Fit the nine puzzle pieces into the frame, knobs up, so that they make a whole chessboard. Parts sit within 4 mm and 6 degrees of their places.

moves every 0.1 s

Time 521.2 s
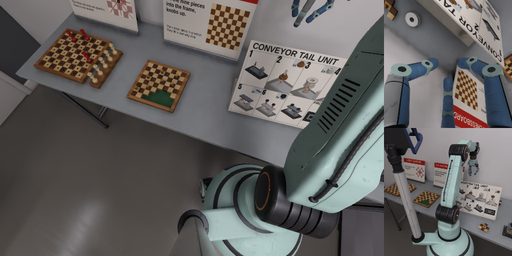C570 R589593381499600500400500510037t500474646i523513647m477513646e566519298 E495569

R553505502500498499500
R552511501
R550517501
R547524500
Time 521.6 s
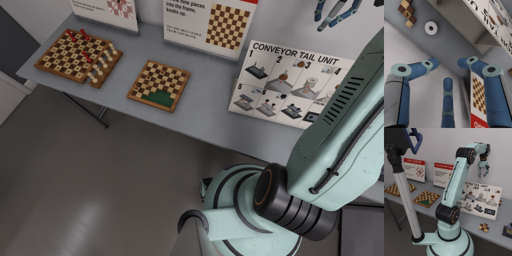C570 R614599382500600499400500508037t500474646i523513647m477513646e577525303 E495569

R544531499
R542534499
R542535499
R543535499
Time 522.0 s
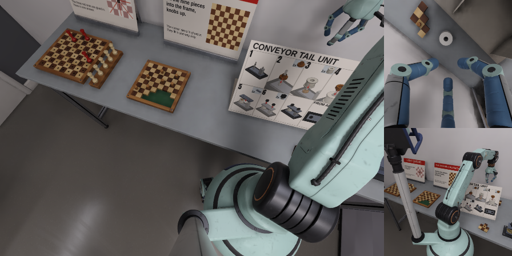C570 R633613381500600499400500508037t500474646i523513647m477513646e587534308 E495569

R543534499
R541532499
R538531499
R535531499
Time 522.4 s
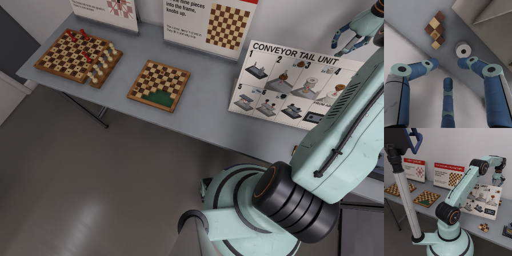C570 R650627381500600499400500508037t500474646i523513647m477513646e599547312 E495569

R531531499
R524531499
R518530499
R511528499
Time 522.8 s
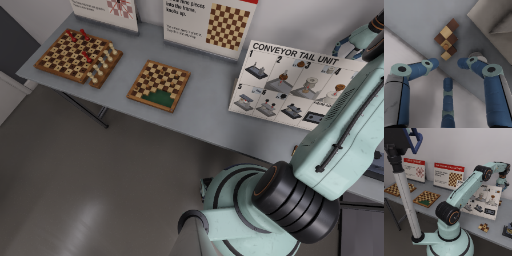C570 R660641381500600499400500508037t500474646i523513647m477513646e606560314 E495569

R506528499500500500500
R502526499
R500525500
R500521500
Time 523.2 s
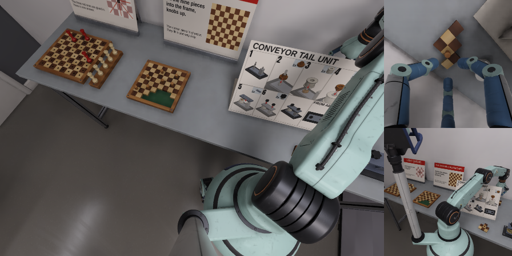C570 R661652380500600499400500508037t500474646i523513647m477513646e608566316 E495569

R500517499
R500513499
R500510500
R500507501
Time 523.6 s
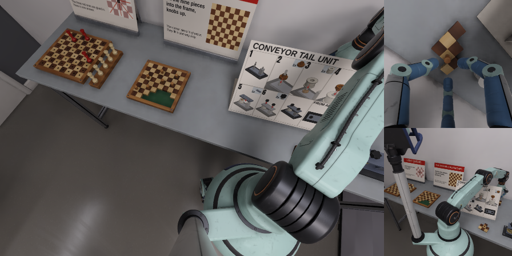C570 R661657380500600499400500508037t500474646i523513647m477513646e608568316 E495569

R500504501
R500502500
hold
hold
hold
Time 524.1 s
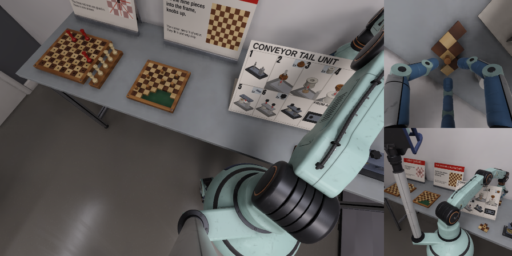C570 R661658380500600499400500508037t500474646i523513647m477513646e609569316 E495569

R500503500
R500506500
R500510500
R500513500
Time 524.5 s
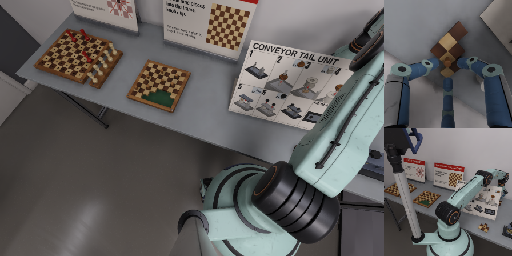C570 R661661380500600499400500508037t500474646i523513647m477513646e609570317 E495569

R500515500
R500514500
R500511499
R500508499
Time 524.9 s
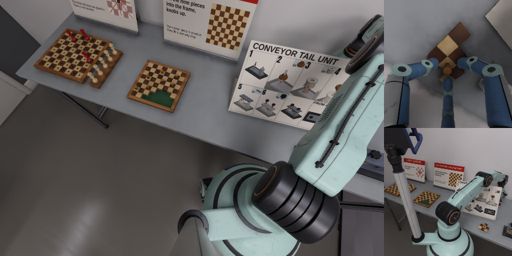C570 R661666380500600499400500508037t500474646i523513647m477513646e609573317 E495569

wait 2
R500500500
hold
Rt500504500i496497500m504498500
hold
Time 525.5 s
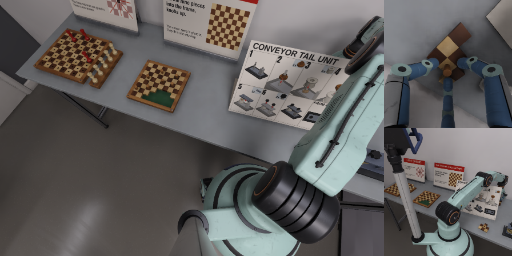C570 R661667380500600499400500508036t500475646i522513647m477513646e609574317 E495569

Ri496497500m504498500
Rt500504500i495497500m504498500
Rt500504500i495498500m504498500
Ri495498500m504497500
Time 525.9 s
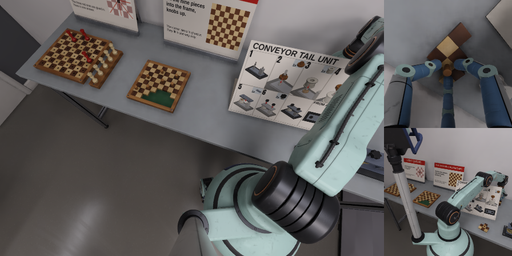C570 R661667380500600499400500508024t500480646i517509647m482511646e609574317 E495569

Rt500504501i495497500m504497500
Rt500504501i495497500m504497500
Rt500504500i495497500m504498500
Rt500506500i495497500m504498500
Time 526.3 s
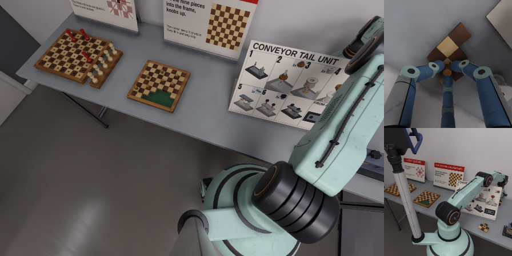C570 R661667380500600499400500508014t500484647i511507647m487508647e609574317 E495569

Rt500506500i495497500m504498500
Rt500503498i496497497m504498498
Rt500506496i491494494m509495495
Rt500510493i486492490m514492491
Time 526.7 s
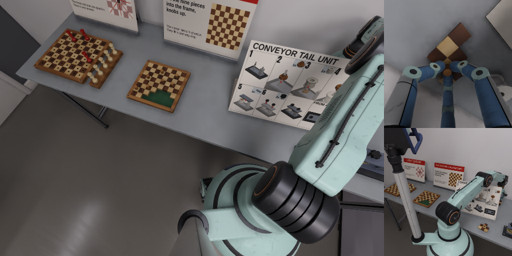C570 R661667380500600499400500508011t500486647i510506647m488507647e609574317 E495569

Rt500511494
hold
hold
R500499500
R500497500
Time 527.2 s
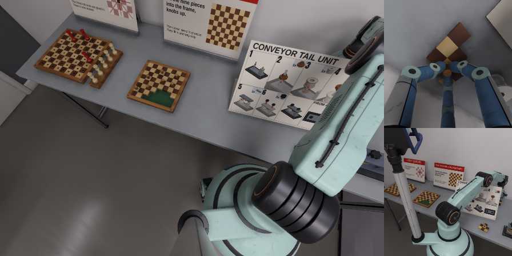C570 R661667380500600499400500508009t500487646i510505646m489507646e609574317 E495569

R500495500
R500493500
R500491501
R501489501
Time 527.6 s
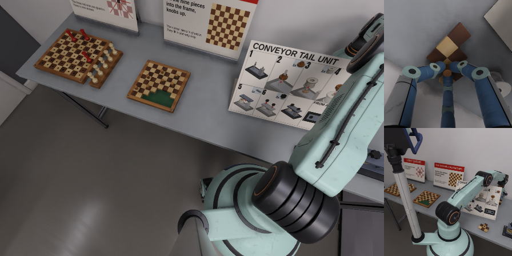C570 R661664380500600499400500508009t500487646i510505646m489507646e609572317 E495569

R501486500
R500484500
R499482500
R499480499
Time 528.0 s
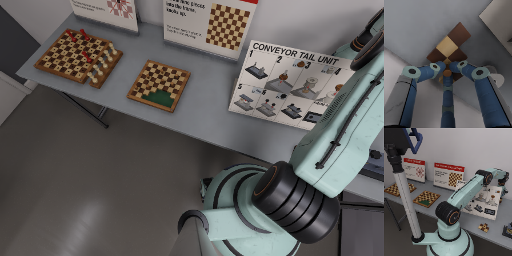C570 R661658380500600500400500508009t500487646i510505646m489507646e609569316 E495569

R499477499
R497475499
R494473500
R492470502
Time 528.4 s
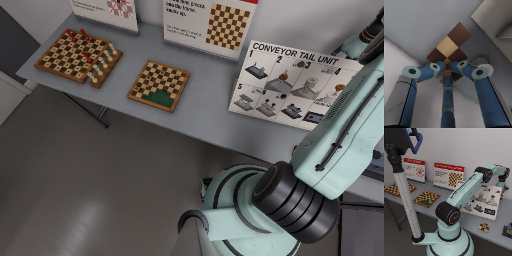C570 R659647380500600500400500508009t500487646i510505646m489507646e607562315 E495569

R488468502
R484468502
R479468502
R476468502
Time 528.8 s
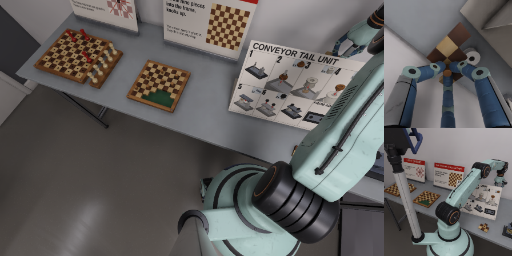C570 R653633381500600500400500508009t500487646i510505646m489507646e602552313 E495569

R473467502
R470467503
R468465504
R466463505
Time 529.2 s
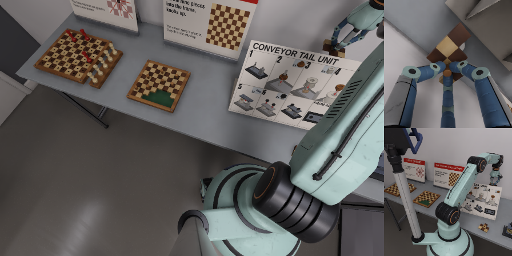C570 R640618382500600500400500508009t500487646i510505646m489507646e593541311 E495569

R467461505
R468462505
R468464505
R467466504
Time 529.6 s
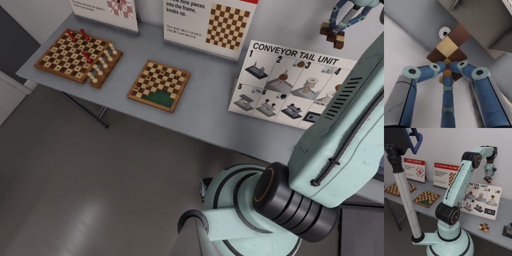C570 R626602384500600500400500508009t500487646i510505646m489507646e585533308 E495569

R464469502
R460473500
R456479499500503501500
R453485497500506501500
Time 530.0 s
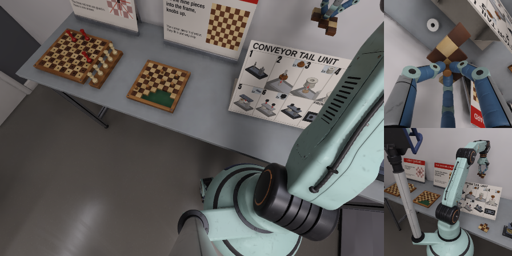C570 R609590384500600500400500510009t500487646i510505646m489507646e575525304 E495569

R453492496499510500500
R451497495499513500500
R451500495500514501500
R451500494500515501500
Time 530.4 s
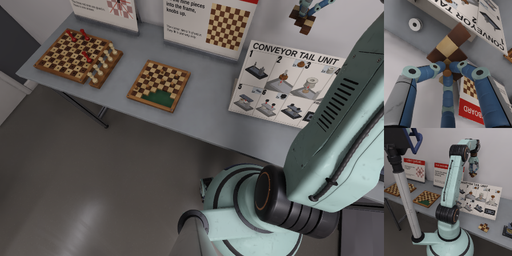C570 R588588382500600499404500527009t500487646i510505646m489507646e566519298 E495569

R451501494500515501500
R451502494500515501500
R451502494500515501500
R452502494500514501500t500509496i486493492m512492492
